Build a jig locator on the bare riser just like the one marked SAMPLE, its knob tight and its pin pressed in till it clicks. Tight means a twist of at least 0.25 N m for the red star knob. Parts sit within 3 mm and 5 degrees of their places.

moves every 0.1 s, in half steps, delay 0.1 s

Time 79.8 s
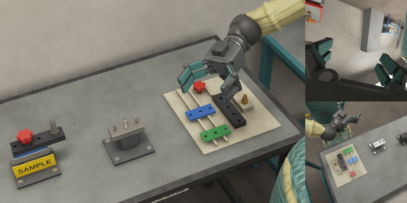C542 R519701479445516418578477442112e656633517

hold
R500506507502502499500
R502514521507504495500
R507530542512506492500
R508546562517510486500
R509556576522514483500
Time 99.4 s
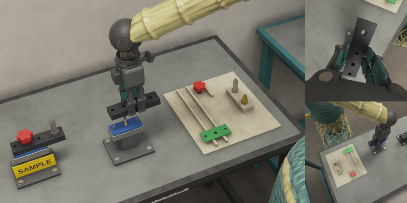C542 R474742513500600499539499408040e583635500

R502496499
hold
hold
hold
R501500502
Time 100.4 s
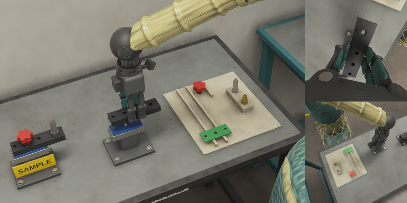C542 R474748514500600499539499408040e581636500

R502494499
hold
hold
hold
R500512500e497510509
R500528500
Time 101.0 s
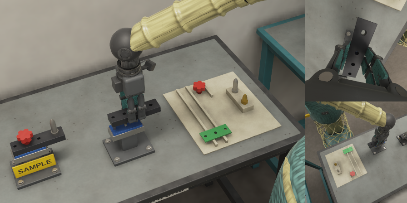C542 R474748514500600499539499408040e581636500

R502528499
R502520499500500500514
R501508497
hold
hold
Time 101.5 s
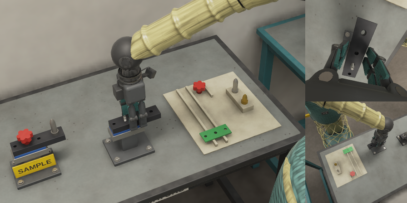C542 R474755514500600499539499408055e579639502

hold
hold
R501472502
R505446507500496500503e523482499
R522446521500484500500e542486515
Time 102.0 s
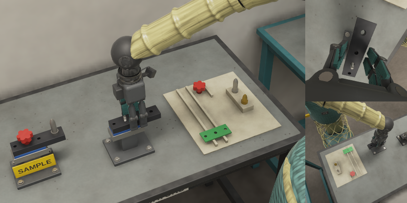C542 R474753514500600499539499408054e579638501

R538466537500470500505e550498531
R543486546500464500500e551508540
R543498546500464500500e548514542
R542506544500464500500e545518542
R545512544500464500505e544520540
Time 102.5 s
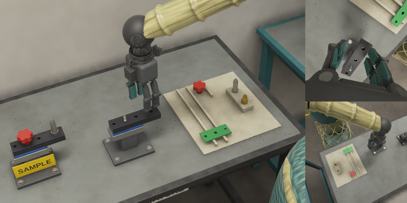C542 R483744524499600499561500421059e592638509

R543516546502462499500e543522538
R543516546502464499500e541524540
R542516544499464498500
R542518544499464498504
R543518546500464500500
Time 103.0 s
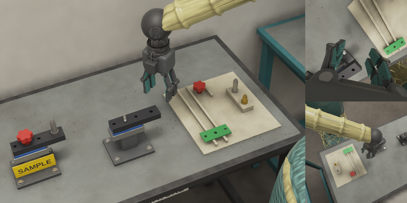C542 R494748536500600499585500448064e605644521

R545518544500464500503e547526533
R545516544502464499500e546528532
R543518546502464499500e544528528
R542516544500464500500e542528527
R542516544500464500504e541528525
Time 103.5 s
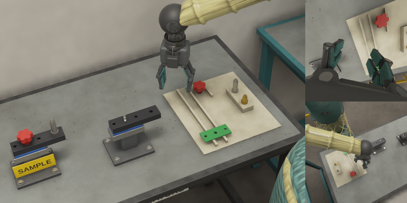C542 R506753549500600499598500481071e617652530

R543518546502464499500e542528522
R543518546502464499500e542530522
R542516544500464500503
R541516542500464500504
R536516536500470500500
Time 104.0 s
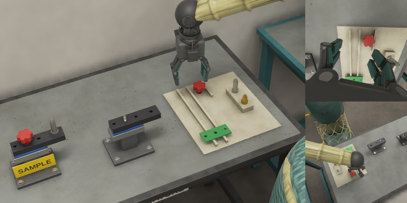C542 R517758561500600499599500512078e629660536

R526512528502478499500
R517506518502486499500
R510504510500492500500e512512507
R505502504500496500500
hold
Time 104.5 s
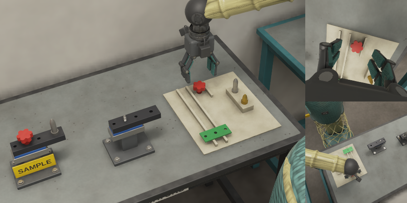C542 R525761569500600499594501535079e635665539

hold
hold
hold
R500518500500500500487
R498534501500500500479
